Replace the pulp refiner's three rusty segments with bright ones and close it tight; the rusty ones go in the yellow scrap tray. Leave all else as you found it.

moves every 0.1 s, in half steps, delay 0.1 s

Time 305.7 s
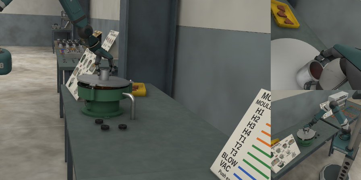C514 R463570637498600502587501549042t515520624i524578626m505575626e395447591

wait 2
R496496501
R496488501
R496480501
R496472500
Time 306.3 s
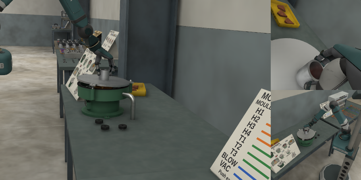C514 R462569637497600502587502549042t515520624i525578626m505575626e395446590

hold
R498484501
hold
hold
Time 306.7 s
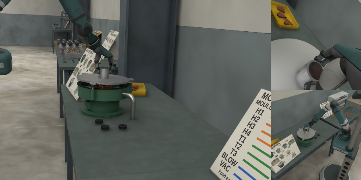C514 R462567637498600502587501549042t515520624i525578626m505575626e393445590

hold
hold
R497488503
hold
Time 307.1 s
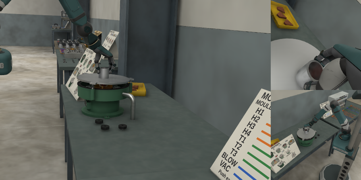C514 R462567637498600503587500549042t515520624i525578626m505575626e393445589

hold
hold
R498484501
R497480499
